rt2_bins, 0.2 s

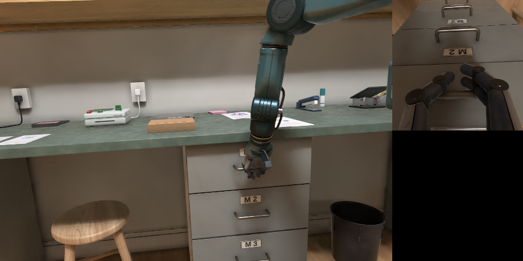R 474 300 55, 37 -1 -93, 0 100 -1, 6, tips 0 -11 122, 10 10 123, -10 10 123. Camera -228 532 336, 98 -8 -18, -9 -99 -5

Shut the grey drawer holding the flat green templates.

0 130 127 128 128 128 128 241 128 128 128 128 128 128 128 128 128
